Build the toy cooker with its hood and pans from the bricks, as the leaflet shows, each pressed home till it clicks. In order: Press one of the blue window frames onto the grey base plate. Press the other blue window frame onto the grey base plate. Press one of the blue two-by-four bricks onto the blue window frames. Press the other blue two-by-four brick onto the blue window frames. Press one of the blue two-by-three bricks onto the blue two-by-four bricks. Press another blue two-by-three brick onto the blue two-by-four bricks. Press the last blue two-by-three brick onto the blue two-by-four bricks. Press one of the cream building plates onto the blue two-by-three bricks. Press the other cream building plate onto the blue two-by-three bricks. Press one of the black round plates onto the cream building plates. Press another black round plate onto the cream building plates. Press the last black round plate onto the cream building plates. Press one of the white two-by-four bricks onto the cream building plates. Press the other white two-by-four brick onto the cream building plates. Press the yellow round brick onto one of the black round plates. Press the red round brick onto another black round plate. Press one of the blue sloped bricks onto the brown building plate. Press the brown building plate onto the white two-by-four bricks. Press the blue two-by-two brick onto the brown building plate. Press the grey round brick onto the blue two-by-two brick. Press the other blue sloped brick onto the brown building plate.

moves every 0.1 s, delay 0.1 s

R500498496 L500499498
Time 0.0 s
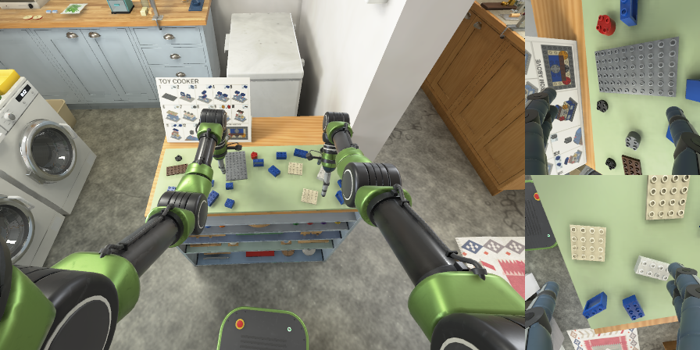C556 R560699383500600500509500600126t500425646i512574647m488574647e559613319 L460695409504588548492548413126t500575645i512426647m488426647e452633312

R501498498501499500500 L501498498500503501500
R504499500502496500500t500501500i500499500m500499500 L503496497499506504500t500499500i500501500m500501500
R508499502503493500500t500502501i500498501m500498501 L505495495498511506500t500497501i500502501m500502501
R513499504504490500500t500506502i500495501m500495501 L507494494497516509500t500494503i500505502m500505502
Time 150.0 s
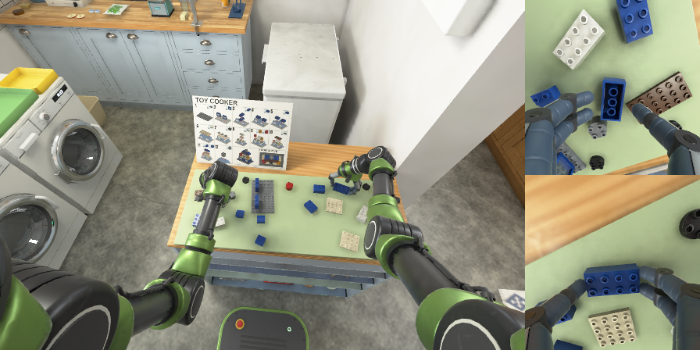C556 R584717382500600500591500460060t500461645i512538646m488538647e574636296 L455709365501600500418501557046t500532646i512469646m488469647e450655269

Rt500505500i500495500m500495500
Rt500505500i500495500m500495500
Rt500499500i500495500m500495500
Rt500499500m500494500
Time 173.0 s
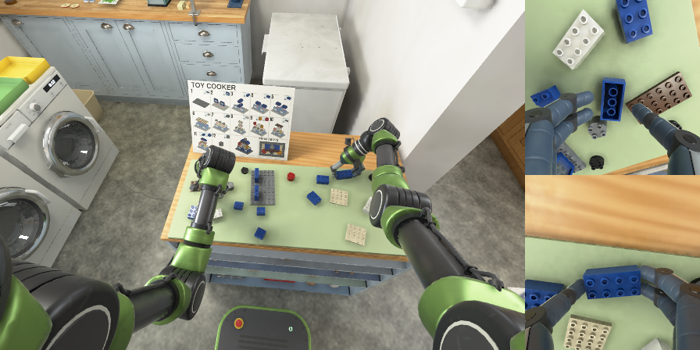C556 R583699388501600500599499514060t500461646i512539647m488539647e576623309 L455691365501600500418501557046t500532646i512469646m488469647e451655272

hold
R499497499
hold
Rt500501500
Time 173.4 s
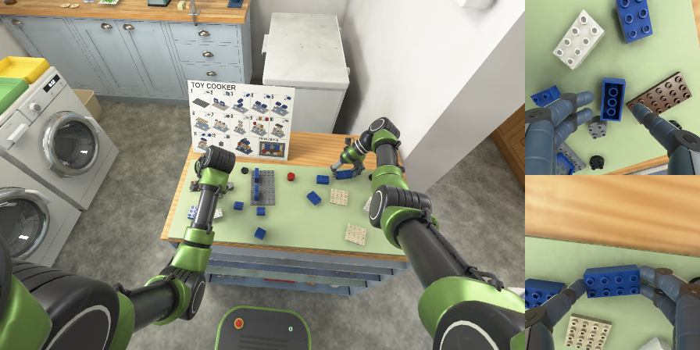C556 R583699388501600500599499514060t500461646i512538647m488538647e576623309 L455691365501600500418501557046t500532646i512469646m488469647e451655272

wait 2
Rt500506499i500494499m500495499
Rt500502500i500498500m500498500
Rt500504500i500497500m500497500
Rt500508499i500494500m500494500
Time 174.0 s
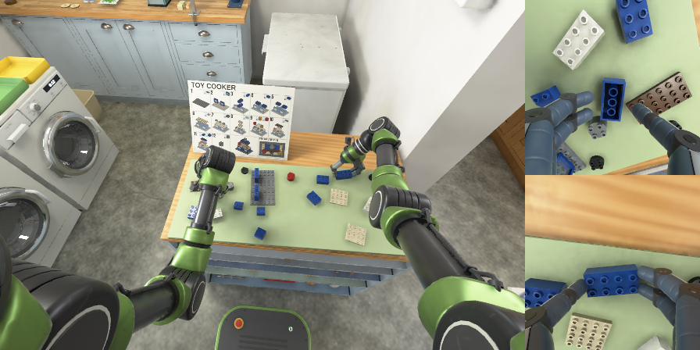C556 R583698388501600500599499514059t500462645i512537646m488537646e576623309 L455691365501600500418501557046t500532646i512469646m488469647e451655272

Rt500510498i500492499m500492499
Rt500508499i500493499
Rt500505500i500495500m500495500
Rt500503500i500496500m500496500
Rt500504500
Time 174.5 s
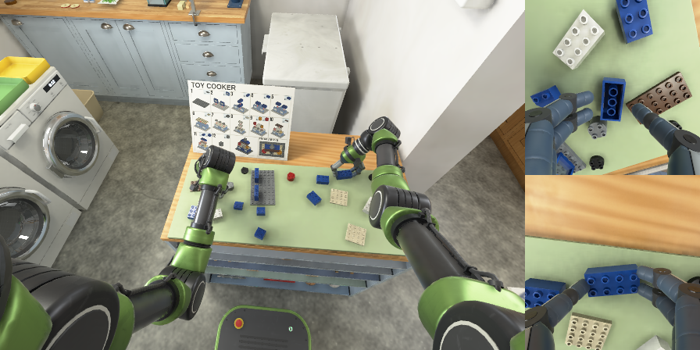C556 R583698388501600500599499514055t500464645i512536646m488536646e576623309 L455691365501600500418501557046t500532646i512469646m488469647e451655272

Rt500507499i500493499m500493499
Rt500509499i500492499m500492499
hold
hold
Rt500505500
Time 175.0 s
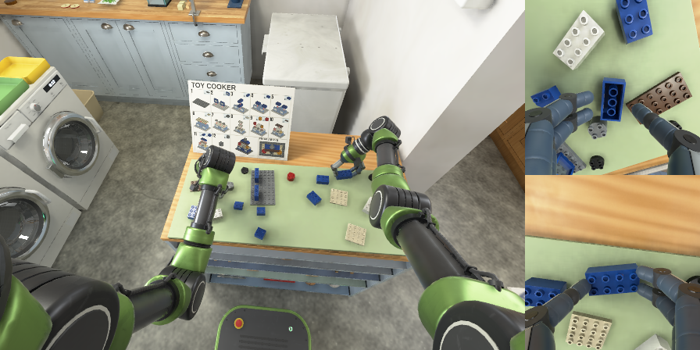C556 R583697388501600500599499514051t500467645i512535646m488535646e576623309 L455691365501600500418501557046t500532646i512469646m488469647e451655272

Rt500501500i500497500m500497500
Rt500499501i500498501m500498501
Rt500498501i500499501m500499501
R499505497t500497501i500500501m500500501
R499503497
R499502497t500497500
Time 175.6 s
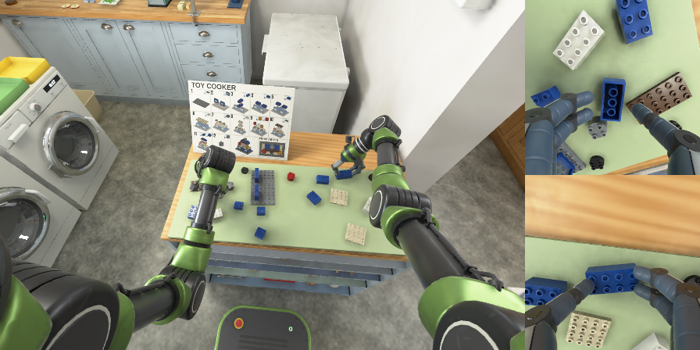C556 R583697389502600501599498514048t500469645i512534646m488534646e576623310 L455691365501600500418501557046t500532646i512469646m488469647e451655272

R499500497i500499500m500499500
R499499498t500498500i500499500
R499498497t500498501i500501500m500501500
R499498497t500492501i500507500m500507500
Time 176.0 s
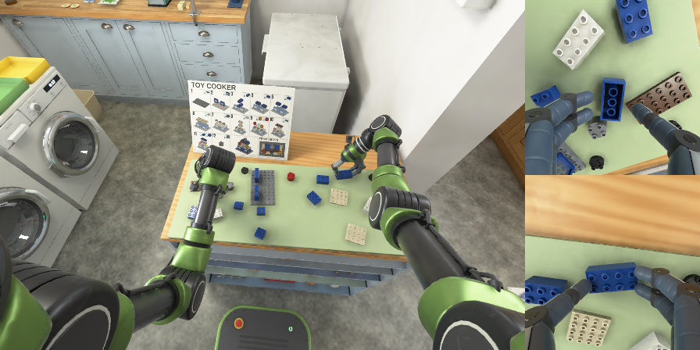C556 R583696388501600500599499514052t500466645i512534646m488534646e576624308 L455691365501600500418501557046t500532646i512469646m488469647e451655272

R499497497t500489500i500510500m500511500
Rt500490500
hold
Rt500498500
